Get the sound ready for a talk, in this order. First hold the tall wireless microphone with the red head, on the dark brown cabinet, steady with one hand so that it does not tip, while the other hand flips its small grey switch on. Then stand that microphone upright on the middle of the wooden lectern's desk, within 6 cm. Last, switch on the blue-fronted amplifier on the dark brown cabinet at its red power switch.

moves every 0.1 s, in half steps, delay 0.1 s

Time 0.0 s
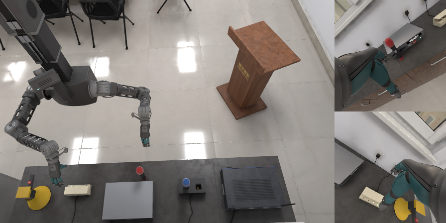C560 R322838339500600499501499400096t515488623i521606624m504606625r487607622e242810406 L442865409501600500498500600096t515512623i521394624m504394625r487393622e432868507

hold
Rt507504501i500503499m500501500
Rt537527501i501509496m500509499r500504499
Rt558557487i503525486m500522495r499513495
Rt550582467i505530479m500539482r497528485
Rt510587453i505528478m500535479r496531480
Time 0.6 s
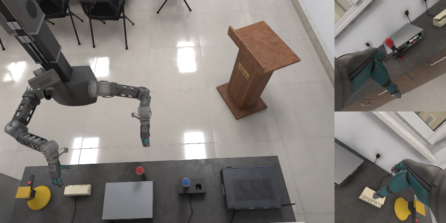C560 R322838339500600499501499400082t565526619i523622617m504623623r487616619e242810406 L442865409501600500499500600096t515512623i521394624m504394625r487393622e432868507

Rt485561464i503516485r496521484
Ri501505495
Rt488509495i498497503m501500500
Rt495494506i493473521m500478515r500489509
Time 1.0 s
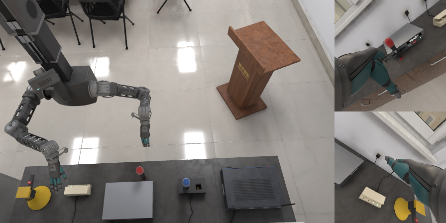C560 R322838339500600499501499400031t562600576i527641600m504651604r483642600e242810406 L442865409501600500499500600096t515512623i521394624m504394625r487393622e432868507

Rt492479512i491441528m500425517r503447521
Rt484465511i493421519m501400482r506409498
Rt471457500i497439506m502422455r507415458
Rt473464494m502467456r505453450
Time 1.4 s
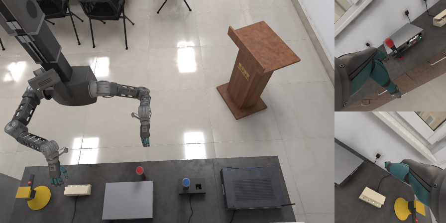C560 R322838339500600499501499400000t546575588i516572629m505559607r487566613e242810406 L442865409501600500499500600096t515512623i521394624m504394625r487393622e432868507

Rt481479493i500490498m501494480r502489469
Rt491490496m500499494
Rt497497498i500497499m500500498r500500495
Rt498497499i500497499 B500504500
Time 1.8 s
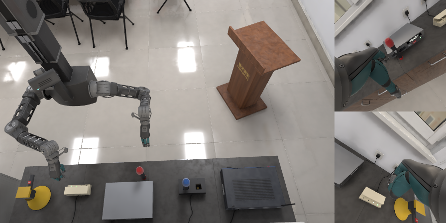C560 R322838339500600499501499400000t523546581i516553626m506543575r490540570e242810406 L442865409501600500499500600096t515512623i521394624m504394625r487393622e432868507

Ri501495499 B500514501
B500528502
B499541503
B499551503
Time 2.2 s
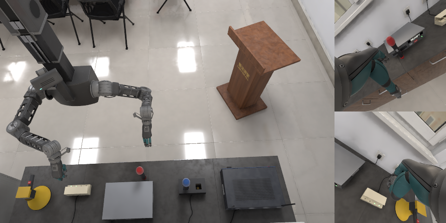C560 R330838339500600499502499400000t521544581i518547624m506544574r490540566e253810406 L450866410501600500498500600096t515512623i521394624m504394625r487393622e443868508

B500558504
B500561504
B500560504
B500556504
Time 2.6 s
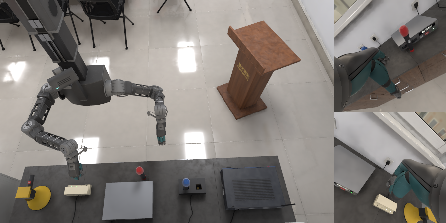C560 R357838340500600499503499400000t521544580i518546624m506544574r490540566e280810406 L477865412501600500497500600096t515512623i521394624m504394625r487393622e469868510

B500548503
B501538502
B501525502
B500512501
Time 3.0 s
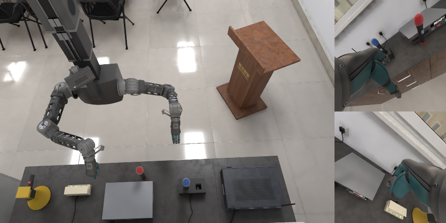C560 R379838340500600499504499400000t521544580i518546624m506544574r490540566e298810406 L498865413501600500496500600096t515512623i521394624m504394625r487393622e486868511

hold
hold
hold
hold
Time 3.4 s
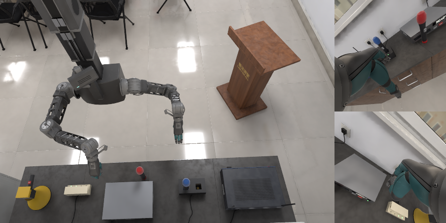C560 R380838340500600499504499400000t521544580i518546624m506544574r490540566e299810406 L498866414501600500496500600096t515512623i521394624m504394625r487393622e486868511

hold
hold
hold
R506506504497496503500 L490496491500502500500t500491501i500509501m500509500r500510500
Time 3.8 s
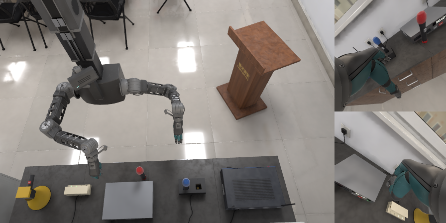C560 R380838340500600499504499400000t521544580i518546624m506544574r490540566e299810406 L499865414501600500496500600096t515512623i521394624m504394625r487393622e486868511

R515512511494490507500 L480490483500504500500t500489501i500512501m500512500r500512500
R523518518492484512500 L466484471500508500500t500493501i500506501m500512500r500512500
R530524524489478515500 L455480460500510500500t500495500i500504500m500505500r500505500
R535528531485474517500 L448478455500512500500t500496500m500501500r500502500
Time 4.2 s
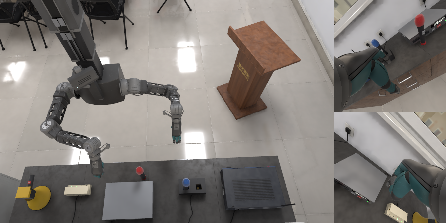C560 R383841343494600494513495401000t521544580i518546624m506544574r490540566e300810406 L493863409501600501500499600082t515502624i521404626m504406625r488406622e490864507

R536528533484474518500 L445480452499514503500t500486501i500509500m500502500
R535528535486474519500 L442480451499514503500t500496500i500501500
R535528537486472519500 L442478451498512501500t500502500m500501500
R533528536486472519500 L442478451500512500500
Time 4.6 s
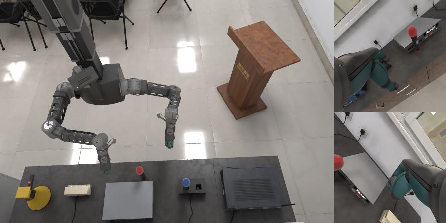C560 R391847350483597481533487407000t521544580i518546624m506544574r490540566e302810406 L481858398501600501510499600070t515494625i521410626m504408625r488407622e497855498

R533528536484474520500 L442480451500514500500e532430463
R533526538484474520500 L442482451498514501500e530416463
R533526538486472519500 L442482451499514503500
R528524536487474516500 L444484454499512503500
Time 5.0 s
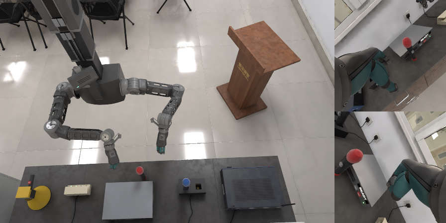C560 R397852358474590465554483417000t521544580i518546624m506544574r490540566e306810406 L469854388501600501520499598076t515499625i521408626m504408625r488407622e504836489

R527522532488478514500 L452486458499510503500
R527524532487478516500 L454488459498510501500e493324473
R530526535488476518500 L453488455498510501500
R529528538486474519500 L442492451499512503500
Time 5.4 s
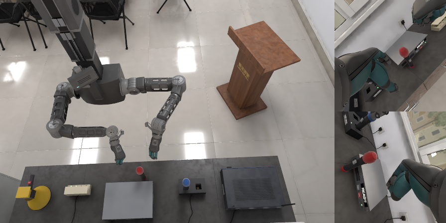C560 R403857364471582451570483430000t521544580i518546624m506544574r490540566e310810406 L459851378501600501527499596076t515499625i521408626m504408625r488407622e503800482

R529528538486472519500e518510501 L439488448499512503500
R531528537486472519500e517528499 L440492450499512503500
R531528537486472519500e517536499 L441496449498514501500
R531528537484472518500e515538500 L441500449498514501500
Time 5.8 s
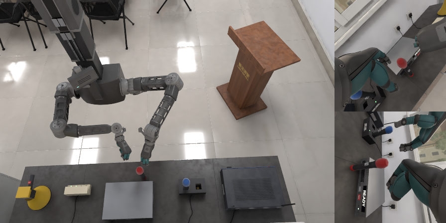C560 R410863372471572437584488447000t521544580i518546624m506544574r490540566e314814406 L446849367501600501536499593076t515499625i521408626m504408625r488407622e494785467

R531530537484474518500e520536502 L444506450498512501500
R531530537486474519500e519536503 L452512458498510501500e481494467
R532532534486472519500e517540504 L463520470499508503500e478504459
R531530532486472519500e518540506 L476520480501506502500
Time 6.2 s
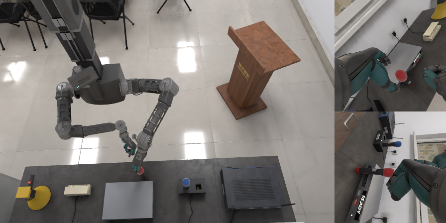C560 R417869379476560424594496467000t521544580i518546624m506544574r490540566e318822407 L435851357500600500544500590076t515499625i521408626m504408625r488407622e488783455

R532532530486474519500e516538506 L488516488500504500500
R532534525485474517500e518530507 L496510495
R534536523485474517500e525508507
R530532514487476516500e526488506
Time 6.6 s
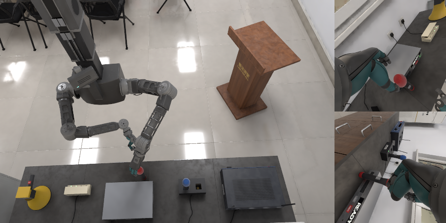C560 R424876385484548414599507486000t521544580i518546624m506544574r490540566e323828409 L432854355500600500547500588076t515499625i521408626m504408625r488407622e486783452

R524526501488480514500e519484505
R516518496493486509500e517484504 L500498500
R509512496496492506500
R503506497499496503500
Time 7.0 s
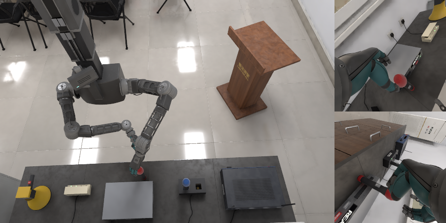C560 R429881386492540409599515498000t521544580i518546624m506544574r490540566e327825410 L432854355500600500546500589076t515499625i521408626m504408625r488407622e486784453

hold
R499500498
hold
hold
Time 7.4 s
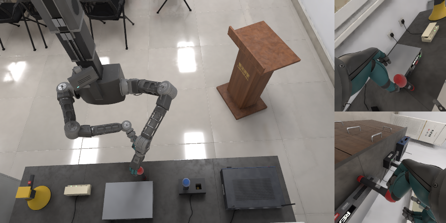C560 R429881385493540409599516499000t521544580i518546624m506544574r490540566e327825410 L432854355500600500546500589076t515499625i521408626m504408625r488407622e486784453

R506504489500504500500 L504520498t500497500i500503500m500504500r500504500
R516510476500508500500 L506542498
R526516459500514500500e535532516 L506564499t500497500i500503500
R529518444498520501500e537540521 L503576501t500493500i500503500m500502500r500504500
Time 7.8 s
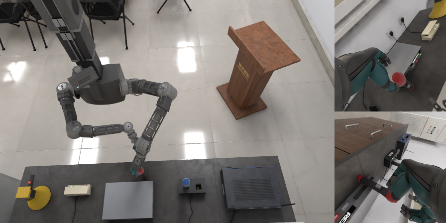C560 R432883380487540409598516493000t521544580i518546624m506544574r490540566e331828412 L433862354500600500547500589070t515496625i521411626m504412625r488410622e486786451

R520516446500518500500e539534520 L500572500t500497500i500503500m500503500r500504500
R513510453500514500500e524524516 L498558501t500497500i500504500m500505500r500505500
R506504467500510500500 L498538501t500497500i500504500m500505500r500504500
R500502480 L501522502i500504500
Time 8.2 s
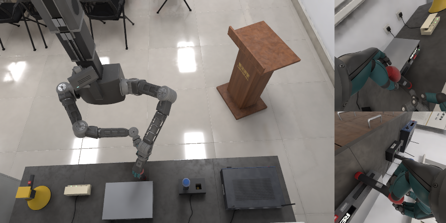C560 R435885370476540412597516481000t521544580i518546624m506544574r490540566e337834415 L433875355500600501547499588061t515492625i521415626m504416625r488416622e485788447

R501500493500502500500 Lt500497500i500501500
L500502500t500489499i500506499m500504499
Lt500499500i500501500m499500500
L500500500t500494500i500505500m500503500r500507500
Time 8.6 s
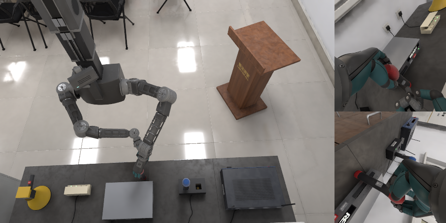C560 R435885369475540412597516480000t521544580i518546624m506544574r490540566e338834416 L433876355500600500547500588050t515484624i521420625m504419625r488417622e485789447

Lt501481497i500513499m500508499r500509500
Lt503465490i500522496m501513497r500508500
Lt504461486i499524494m500514496
Lt504460485i499526493m500516496r500503500
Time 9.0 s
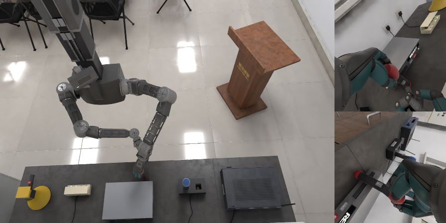C560 R435885369475540412597516480000t521544580i518546624m506544574r490540566e338834416 L433876355500600500547500588044t516480624i521422626m504421625r488426622e485789447

Lt503461486m501517496r500504500
Li499527493m501517496r500503500
hold
hold
R498506496
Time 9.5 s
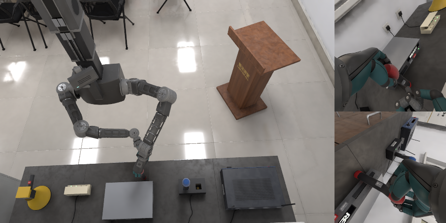C560 R435885369475540412597516480000t521544580i518546624m506544574r490540566e338834416 L433876355500600500547500588044t516481624i521422625m503422625r488429622e485789447

R497514493 L500502500
R496520491
R496520491
R496520491e501502502 L500502500
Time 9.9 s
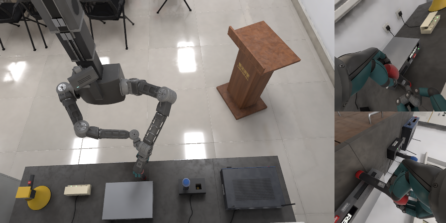C560 R434889367475540412597517480000t521544580i518546624m506544574r490540566e338835416 L433876355500600500547500588044t516481624i521422625m503422625r488429622e485789447

R496520491e501500502
R498514490e503498501
R499508492
R498502490
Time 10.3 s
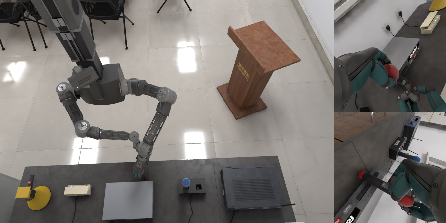C560 R434892365475540412597516480000t521544580i518546624m506544574r490540566e338835416 L433876355500600500547500588044t516481624i521422625m503422625r488429622e485789447

R499498487
R498496486
R500496489
R498498490
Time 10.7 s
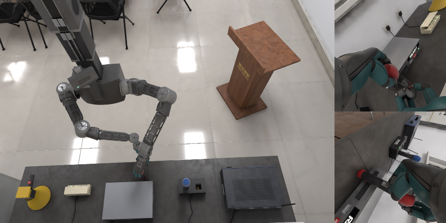C560 R434892363475540412597516480000t521544580i518546624m506544574r490540566e338835416 L433876355500600500547500588044t516481624i521422625m503422625r488429622e485789447

R499500494
hold
R500500500
R499498518i499503501
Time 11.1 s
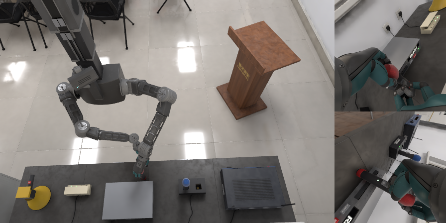C560 R434892362475540412597516480000t521544580i518546624m506544574r490540566e338835416 L433876354500600500547500588044t516480624i521422625m503422625r488429622e485789447

R500500537
R501502539
R502500530
R502500514
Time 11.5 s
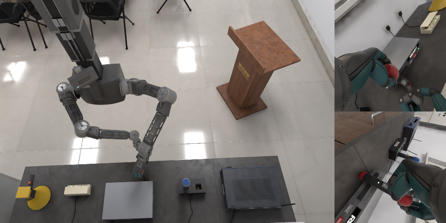C560 R434891369475540412597516480000t521544580i517548625m506544574r490540566e338834416 L433876355500600500547500588044t516481624i521422625m503422625r488429622e485789447

hold
hold
hold
R489500515500504500500 L504486505500496500500
R476498530500508500500 L510468513500492500500
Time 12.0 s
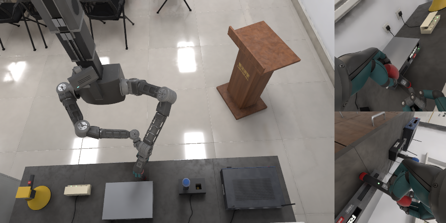C560 R434892370475540412597516480000t521544580i517548625m506544574r490540566e338834416 L433876355500600500546500589044t516481624i521422625m503422625r488429622e485788447

R449496534500514500500 L525442524498484501500
R426496529498520501500 L543428534500478500500t502461485
R407496522498522501500e449496478 L557428541500476500500
R399496512500524500500e440500477 L568436547500474500500
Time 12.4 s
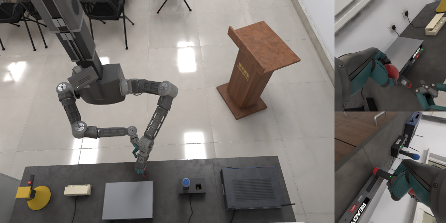C560 R421891377466540415594516470000t521544580i517548625m506544574r490540566e330832412 L441864361500600500534500594044t515481624i521422625m503422625r488429622e490783461

R396496505500526500500e435502480 L576442550502474499500
R395494499500526500500e438500483 L579448549502474499500
R394494497501526502500e437496485 L584454549502474499500e532526586
R394496495501526502500e444478487 L584458549502474499500e526530582
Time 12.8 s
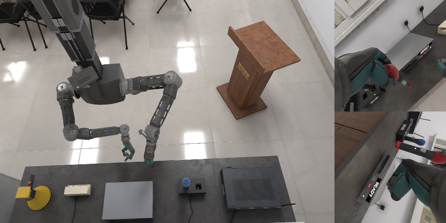C560 R398890378452540422587515454000t521544580i517548625m506544574r490540566e316832408 L457852372500600499515501599044t515481624i521422625m503422625r488429622e498787480

R397496492501524502500e458450487 L581460548502474499500e518522577
R398494489498524501500e466434491 L581462548501474497500e504502576
R397494487498526501500e458450494 L586462548501474497500e491482571
R395496488501526502500e444474496 L590464549502474499500e481468569
